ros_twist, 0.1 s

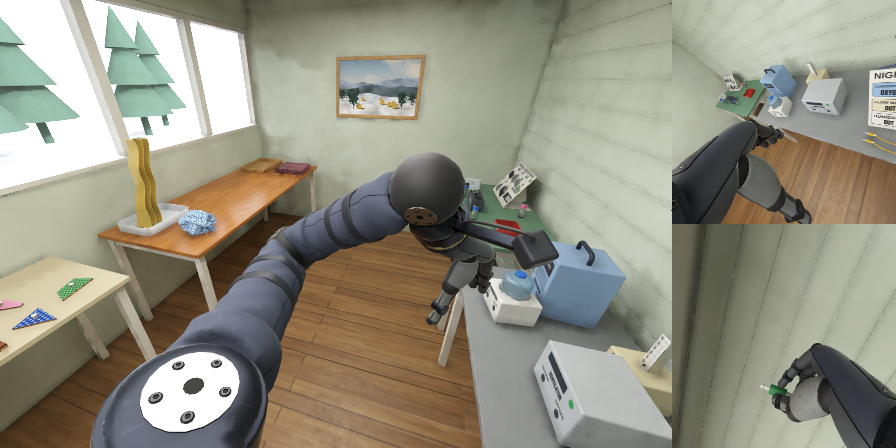R 559 -315 1128, 91 16 39, 17 -99 0, 0, tips 15 37 124, 16 60 125, 6 45 66, -10 42 59, -22 41 53. L 431 220 589, 0 0 -100, -100 0 0, 96, tips 15 12 123, 21 -106 124, 4 -106 125, -13 -107 122, -28 -104 102. Base. Head 55 28. Camera 103 75 883, 51 72 -47, 82 -57 0

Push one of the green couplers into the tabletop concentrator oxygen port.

right_twist: {linear: {x: 0.007, y: 0.002, z: 0.007}, angular: {x: 0.00, y: 0.00, z: 0.00}}
right_gripper: {position: 0.000}
right_thumb: {thumb_x: 0.000, thumb_y: 0.000, thumb_z: 0.000}
right_index: {index_x: 0.000, index_y: 0.000, index_z: 0.000}
right_middle: {middle_x: 0.000, middle_y: 0.000, middle_z: 0.000}
right_ring: {ring_x: 0.000, ring_y: 0.000, ring_z: 0.000}
right_little: {little_x: 0.000, little_y: 0.000, little_z: 0.000}
left_twist: {linear: {x: 0.000, y: 0.000, z: 0.000}, angular: {x: 0.00, y: 0.00, z: 0.00}}
left_gripper: {position: 0.096}
left_thumb: {thumb_x: 0.000, thumb_y: 0.000, thumb_z: 0.000}
left_index: {index_x: 0.000, index_y: 0.000, index_z: 0.000}
left_middle: {middle_x: 0.000, middle_y: 0.000, middle_z: 0.000}
left_ring: {ring_x: 0.000, ring_y: 0.000, ring_z: 0.000}
left_little: {little_x: 0.000, little_y: 0.000, little_z: 0.000}
cmd_vel: {linear: {x: 0.000, y: 0.000}, angular: {z: 0.63}}
head: {pan: 0.00, tilt: 0.00}
